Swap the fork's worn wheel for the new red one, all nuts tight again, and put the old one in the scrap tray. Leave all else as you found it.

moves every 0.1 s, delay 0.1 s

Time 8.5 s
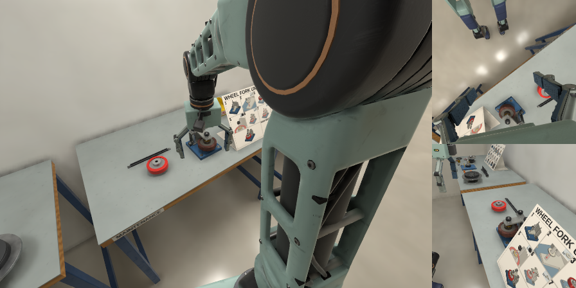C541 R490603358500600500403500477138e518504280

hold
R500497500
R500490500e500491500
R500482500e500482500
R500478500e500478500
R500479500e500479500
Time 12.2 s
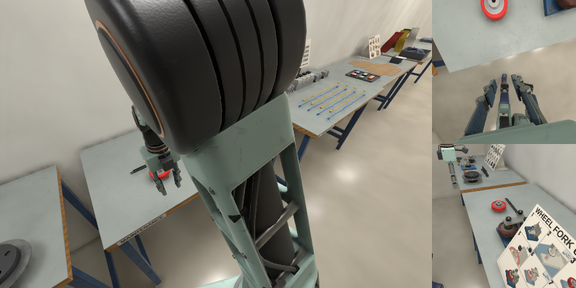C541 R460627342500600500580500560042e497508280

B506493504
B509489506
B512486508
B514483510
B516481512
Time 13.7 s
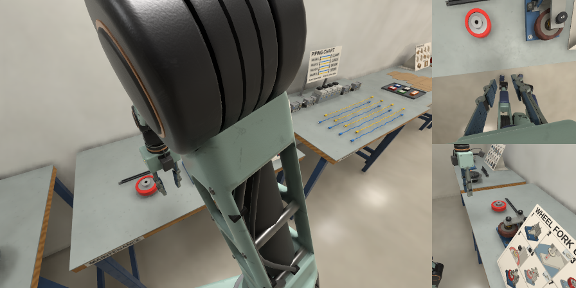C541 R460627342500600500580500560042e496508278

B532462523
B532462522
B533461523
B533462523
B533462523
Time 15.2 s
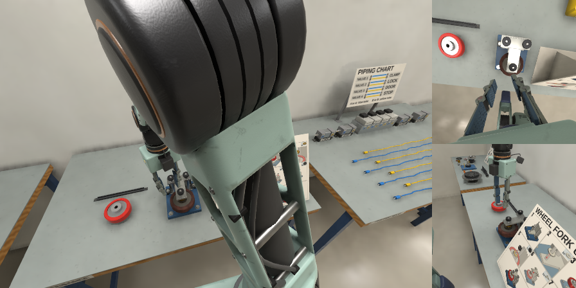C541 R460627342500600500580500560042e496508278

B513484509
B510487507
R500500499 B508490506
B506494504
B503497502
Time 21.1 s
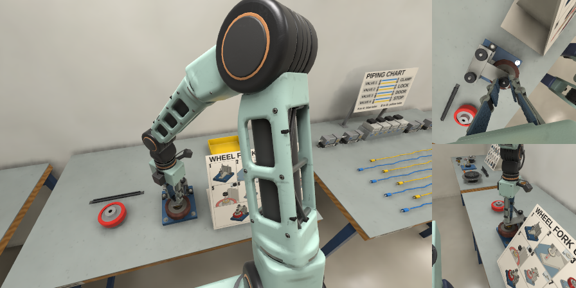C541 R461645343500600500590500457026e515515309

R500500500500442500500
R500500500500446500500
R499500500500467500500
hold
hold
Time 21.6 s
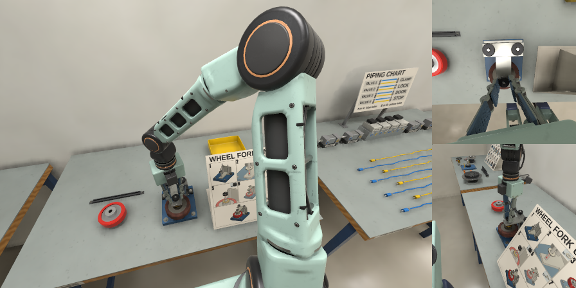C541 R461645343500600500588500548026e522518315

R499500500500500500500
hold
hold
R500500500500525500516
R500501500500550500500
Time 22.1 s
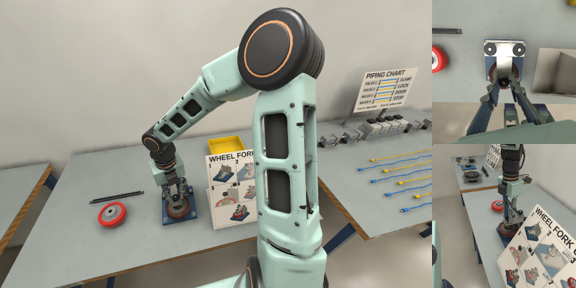C541 R461645343500600500587500549026e522518315

R499500500500560500500
R500500500500560500500
R500500500500560500500
R500500500500559500500
R500500500500560500500
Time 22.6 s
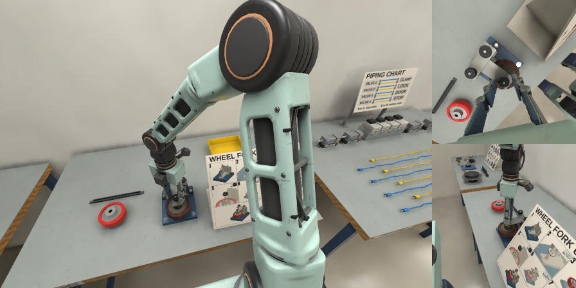C541 R461645343500600500587500450042e515514308

R501500500500559500500
R501500500500558500500
R500500500500559500500
R499499500500559500500
R499499500499559500500
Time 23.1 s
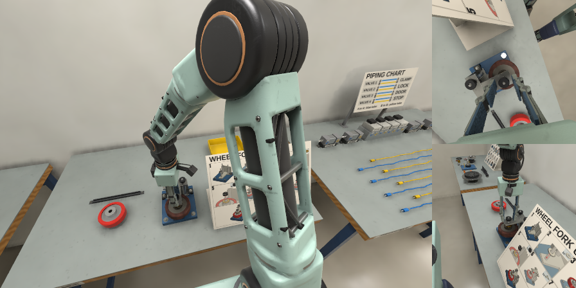C541 R462645343499600500492500400042e508513302

R500500500499558500500
R500501500500559500500
R500500500500559500500
R500500500500559500500
R500500500500558500500
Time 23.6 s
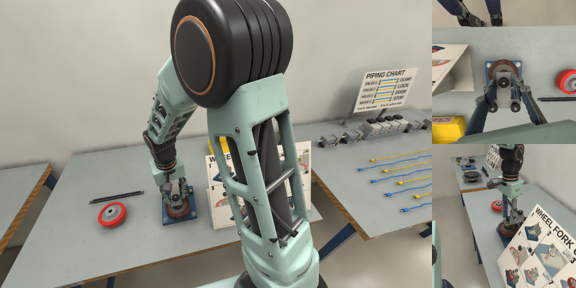C541 R462645343499600500407499464042e503512298

R500500499499559500500
R500500499499559500500
R500500500500560500500
R500500500500559500500
R500500500500559500500
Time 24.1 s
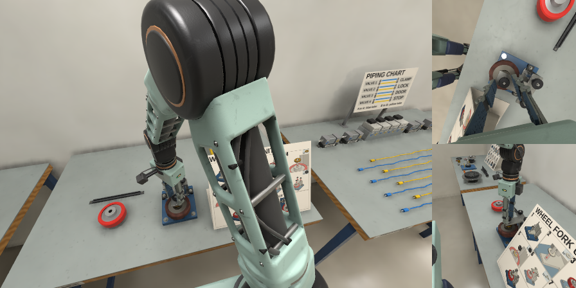C541 R462645343499600500427500568042e497512293

R500500500500559500500
R500500500500550500473
R500500500500510500500
R501500500500465499500
R501500501500444500500
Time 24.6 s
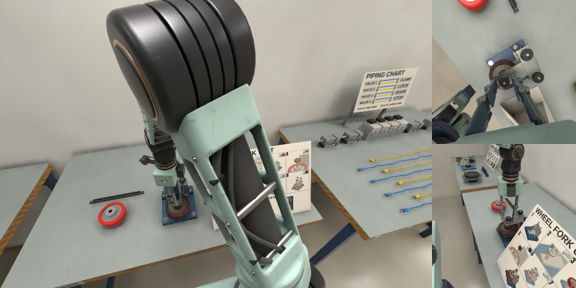C541 R462645343499600500498500600033e493512290

R500500499500441500500
R500500499500440500500
R500500500500440500500
R500500500500440500500
R500500500500442500500
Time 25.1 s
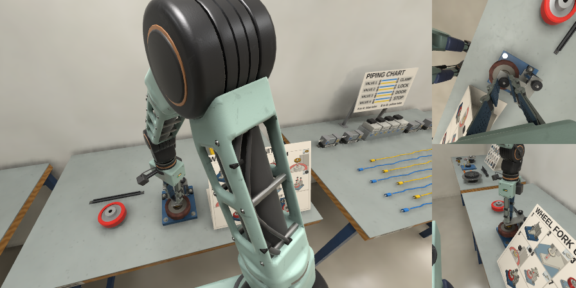C541 R462645343500600500410500544026e499512295

R500500500500442500500
R500500500500440500500
R500500500500441500500
R500500500500442500500
R500500500500441500500
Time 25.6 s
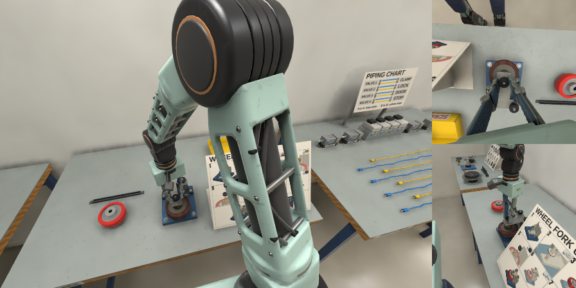C541 R462645343500600500421500439026e504512299

R500500499500440501500
R499500499500441501500
R499500499500440500500
R499500499500440500500
R499500499500441501500
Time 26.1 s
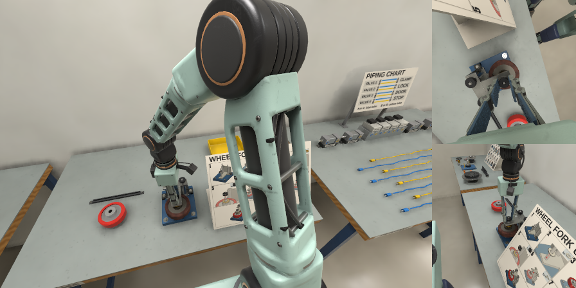C541 R461645343500600500520500402026e509513304

R499500499500441501500
R499500499500440500500
R499500499500441501500
R500500499500441501500
R500500499500441500500
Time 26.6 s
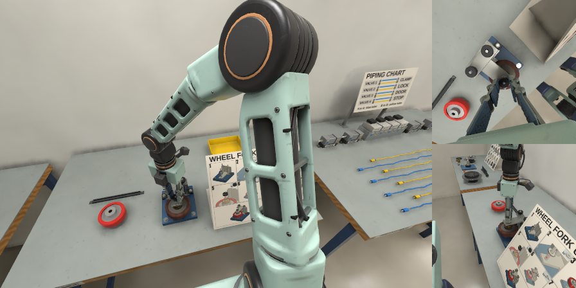C541 R462645343500600500597500475026e516515309

R500500499500445500500
R500500499500465501500
R500500499500488501500
R500500499500498500500
hold
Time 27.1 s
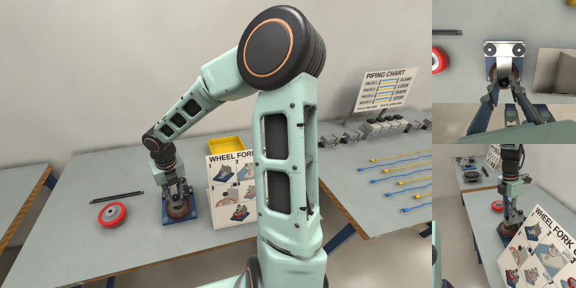C541 R462645343500600501587500549026e522517314

R500500499499505500516
R500500499499525500500
R500500499500547500500
R500500500500558500500
R500500500500560500500
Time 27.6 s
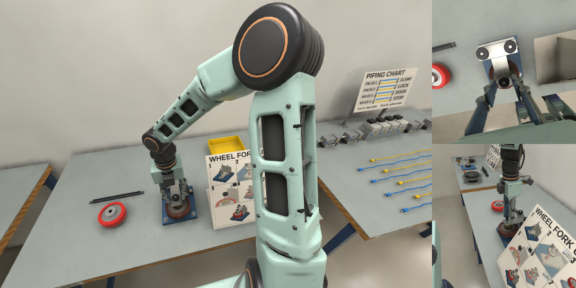C541 R461645343500600500599500515042e519516312

R500500501500560500500
R500499500500559500500
R500499500500559500500
R500500500500559500500
R500500500499559500500
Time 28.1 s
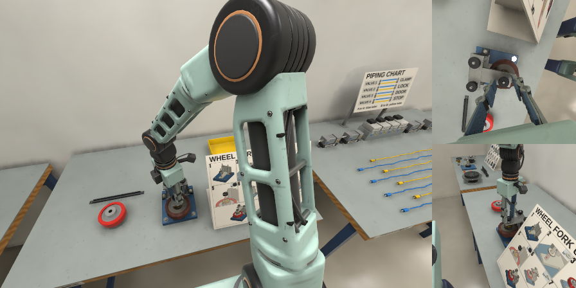C541 R461645343500600500556500417042e512513305

R500500500499559500500
R500500500500559500500
R500500500500560500500
R500500500500559500500
R500500500500559500500
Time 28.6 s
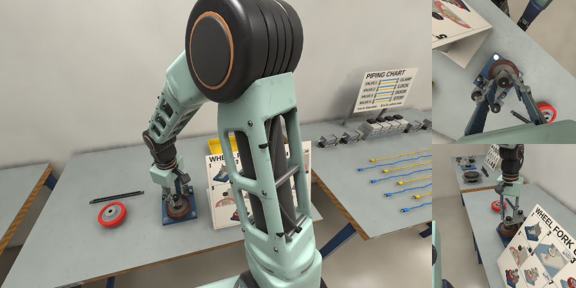C541 R462645343499600500449500414042e506512300

R500500500500559500500
R500500500499558500500
R500500500499558500500
R500500500500559500500
R499500500500559500500
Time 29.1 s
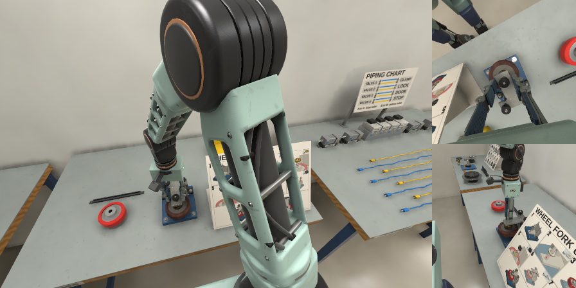C541 R462645343499600500402499519042e500512295

R500500500500559500500
R500500500500558500500
R500500500500558500500
R500500500500559500500
R500500500500552500473
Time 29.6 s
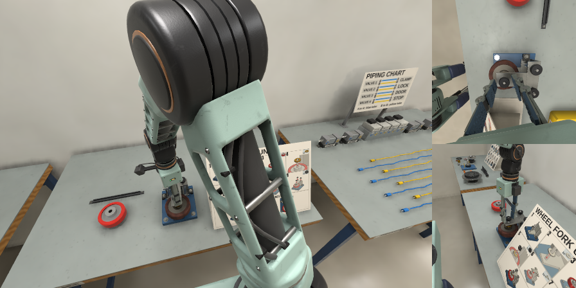C541 R462645343499600500463500593042e495512292

R500500500500508500500
R500500500500464499500
R500500500500444500500
R500500499500441500500
R500500500500441500500
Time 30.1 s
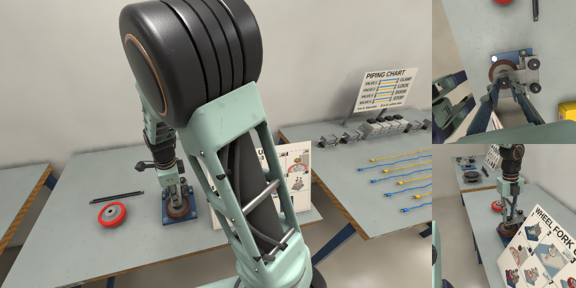C541 R462645343500600500458500591026e495512292

R500500500500440500500
R500500500500440500500
R500500500500440500500
R500500500500440500500
R500500500500442500500
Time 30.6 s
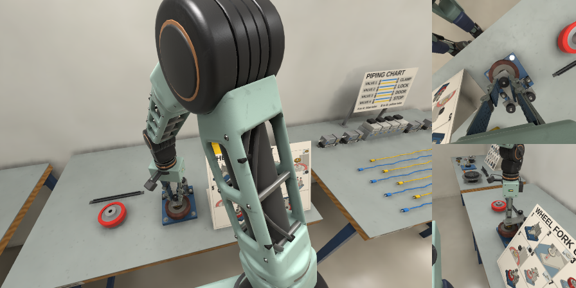C541 R462645343500600500400500501026e501512296

R500500500500441500500
R500500500500441500500
R500500500500440500500
R499500500500440500500
R499500500500442500500
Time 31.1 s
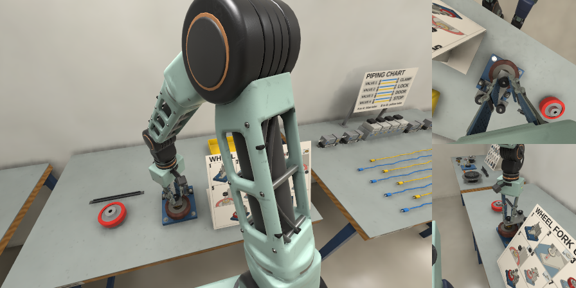C541 R462645343500600500455500410026e506512301

R499500500500441500500
R500500499500441501500
R500500499500440501500
R500500499500441500500
R500500499500441500500
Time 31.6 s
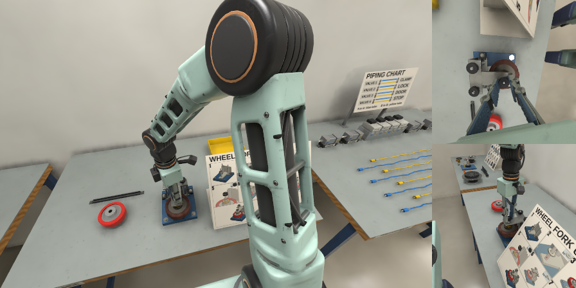C541 R462645343500600500561500421026e512513305

R500500499500441501500
R500500499500441501500
R500500499500441500500
R500500499500444501500
R500500499500465501500
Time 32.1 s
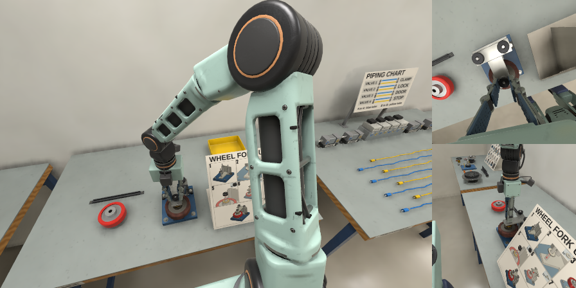C541 R462645343500600500598500520026e519516312

hold
hold
R500500499500500500500
hold
R500500499500504500516
R500500499500525500500
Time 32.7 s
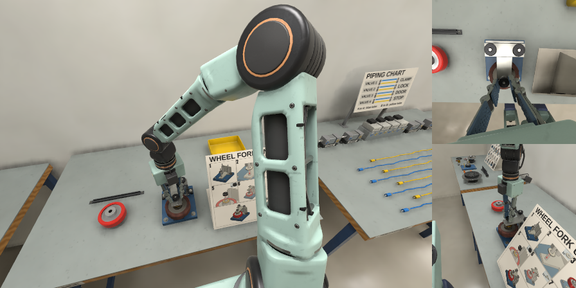C541 R462645343500600500587500549026e521517314

R500500499499548500500
R500500500500557500500
R500500501500559500500
R500500500500559500500
R500500501500560500500
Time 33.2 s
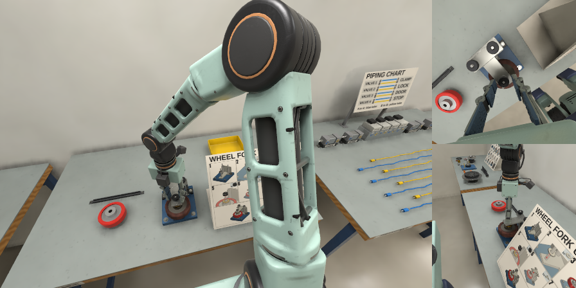C541 R462645343500600500596500471042e516515309

R500500500500559500500
R500500500500560500500
R500500500500559500500
R500499500500558500500
R500499500500559500500
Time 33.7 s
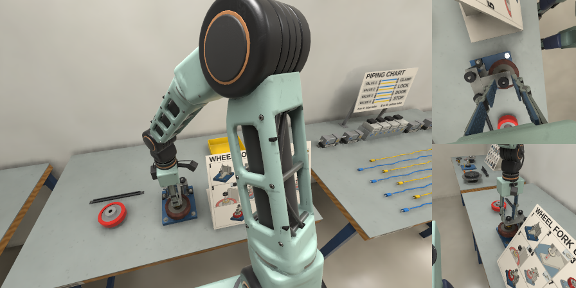C541 R461645343500600500515500401042e509513303

R500500500500559500500
R500501500499560500500
R500500500499559500500
R500500500500558500500
R499500500500558500500
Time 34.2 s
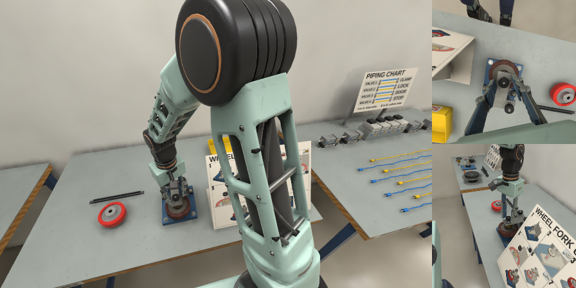C541 R462645343499600500417499444042e504512298

R499500500500559500500
R500500500500559500500
R500500500500559500500
R500500500500559500500
R500500500500558500500
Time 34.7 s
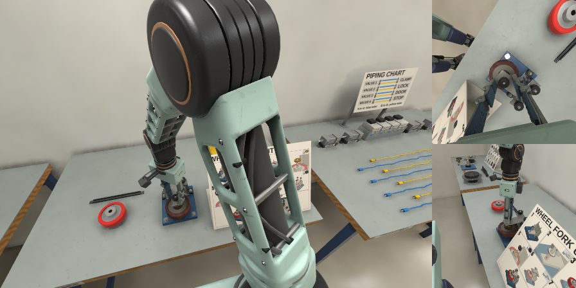C541 R461645343499600500414499550042e498512294

R500500500499559500500
R500500500499559500500
R500500500500552500473
R500500499500510500500
R501500500500465500500
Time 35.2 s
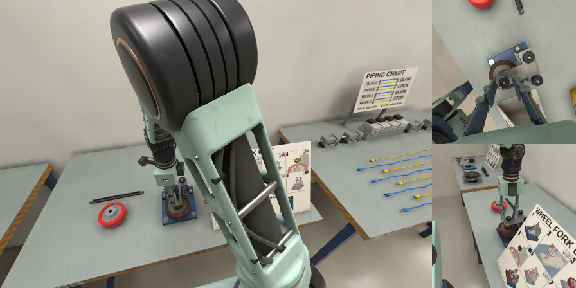C541 R461645343499600500503500600040e493512290

R501500501501445500500
R500500499501440500500
R500500500500441500500
R500500500500440500500
R500499500500441500500
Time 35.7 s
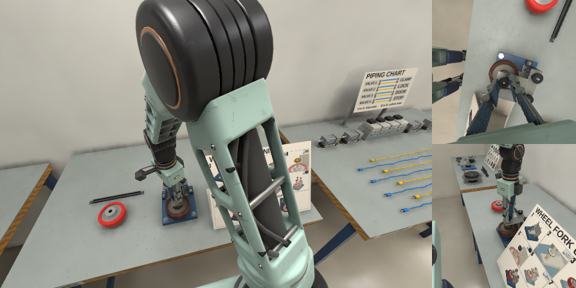C541 R462645343499600500423500564026e498512293

R500499500500441500500
R500499500500441500500
R500499500500441500500
R500499500500441500500
R500499500501441500500
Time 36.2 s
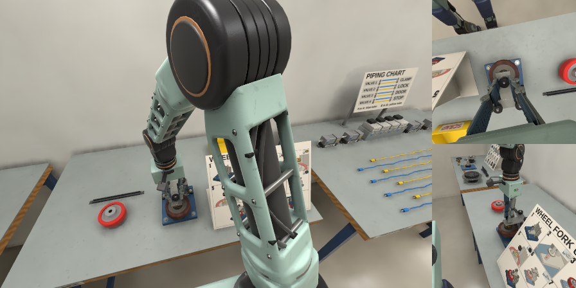C541 R462645343500600500409500458026e503512298

R500499500500441500500
R499499500500441500500
R499499499500440500500
R499499499500441500500
R499499499500441500500
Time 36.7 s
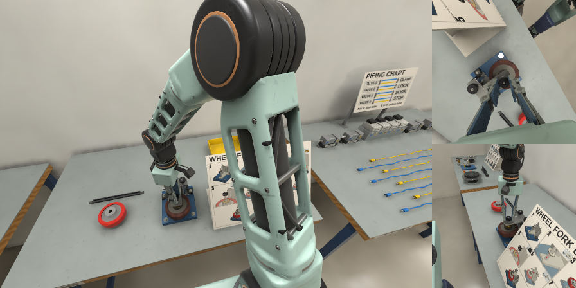C541 R462645343500600500498500400026e508512302

R499499499500441501500
R500499499500440501500
R499499499500440501500
R500499499500442500500
R500499499500442500500
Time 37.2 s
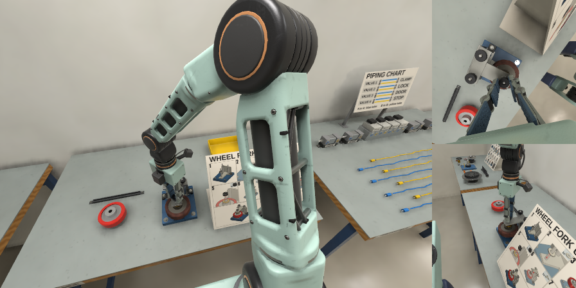C541 R462645343500600500589500455026e514514308

R500499499500441501500e518507515
R500499499500445501500
R500499499500466500500
hold
hold
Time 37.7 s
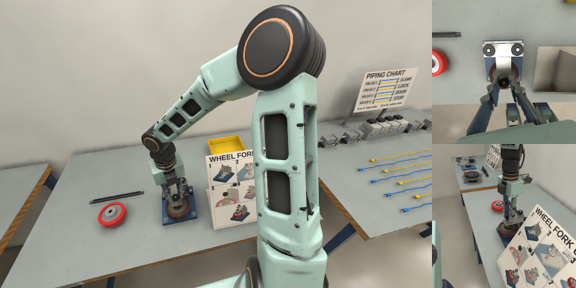C541 R461645343500600501588500548026e521517314

hold
R500500499499525500516
R500500499499550500500
R500499499500558500500
R500499500500558500500
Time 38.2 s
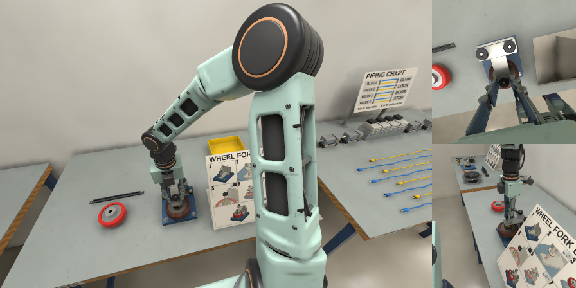C541 R461645343500600500600500503042e518515310

R500500500500559500500
R500500501500559500500
R500500500500559500500
R500500500500560500500
R500500500500560500500
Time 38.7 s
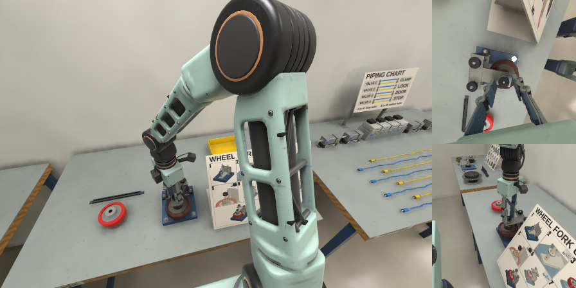C541 R461644343500600500557500418042e512513305

R500500500500559500500
R500500500500560500500
R500500500499559500500
R500500500499560500500
R500500500500559500500
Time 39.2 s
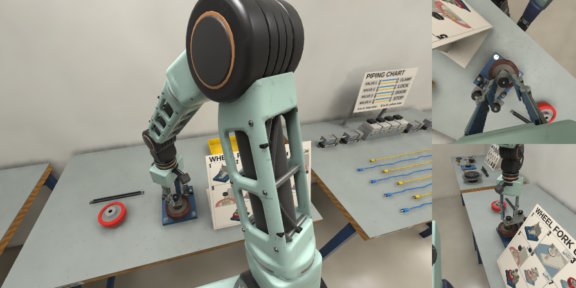C541 R461645343499600500450500414042e506512300

R500500500500558500500
R500499500500558500500
R500499500500560500500
R500500500500559500500
R500500500499558500500
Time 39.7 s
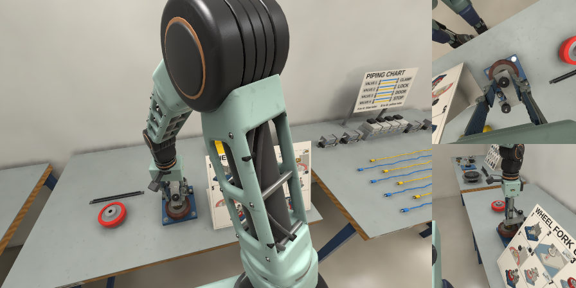C541 R462644343499600500400499508042e501512296

R500500500499558500500
R500500500500559500500
R500500500500559500500
R500500500500558500500
R500500500500550499473
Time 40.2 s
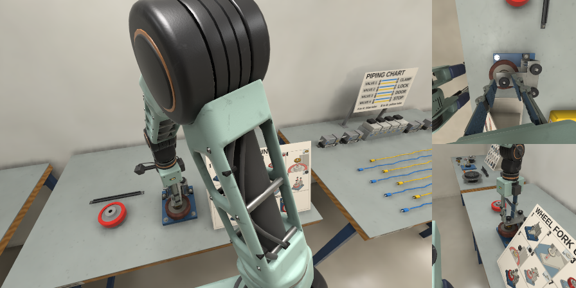C541 R462644343499600500464500593042e496512292

R500500500500510499500
R500500500500465500500
R501500500500444500500
R501500500500441500500
R501500500500442500500
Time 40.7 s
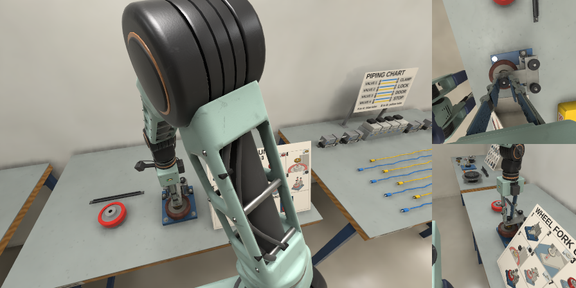C541 R461644343500600500448500586026e497512293

R500500500500440500500
R500500500500441500500
R500500500500440500500
R500500500500441500500
R500500500500442500500
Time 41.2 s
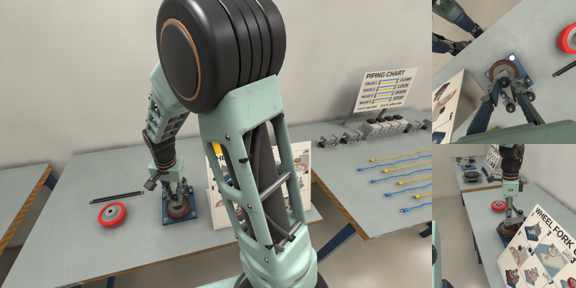C541 R462644343500600500400500501026e501512296

R500500500500440500500
R500500500500441500500
R499500500500441500500
R499500500500441500500
R499500500500442501500
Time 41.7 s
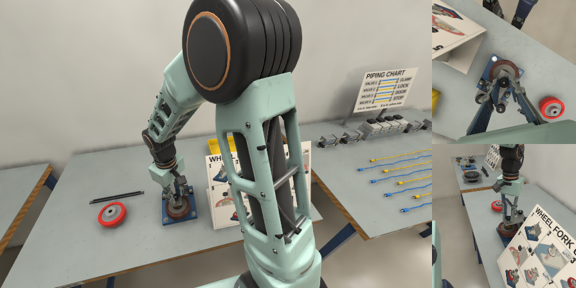C541 R462644343500600500456500410026e506512300

R499500500500441501500
R499500499500442500500
R499499499500441500500
R499499499500441500500
R499498499500441501500
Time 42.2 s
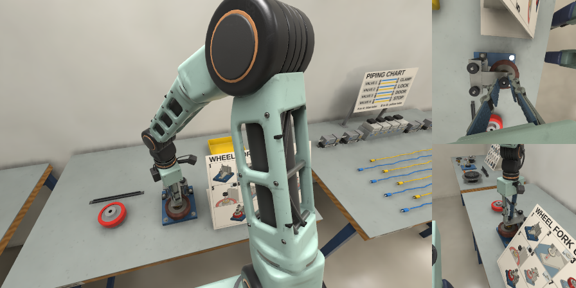C541 R462644343500600500561500421026e512513305

R500498499500442501500
R500499499500441500500
R500499499500441500500
R500499499500446500500
R500499499500465500500
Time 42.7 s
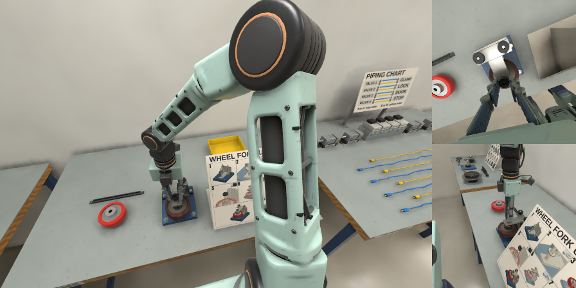C541 R462643343500600500598500520026e519515311

hold
hold
hold
R500491499
R498483497499502500500
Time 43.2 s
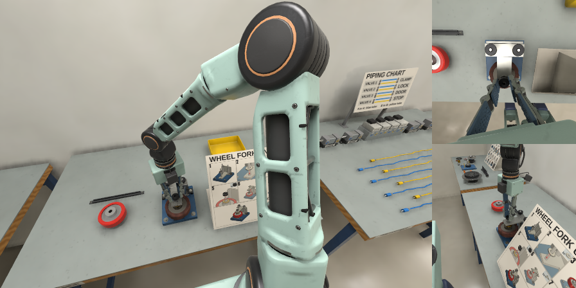C541 R461643343500600501587500549026e522516313

R491479492500511500500
R483482486500523500500
R475489481500536500500
R470496477499547500500
R469503476499551500500
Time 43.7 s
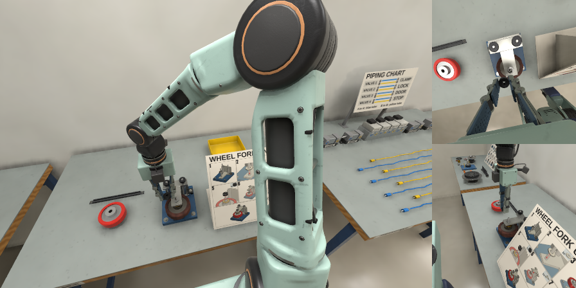C541 R455635338499600500598500517026e518512305

R470509477500553500500
R472516479500553500500
R474521481500553501500
R478527484500552501500
R482531485500553500500
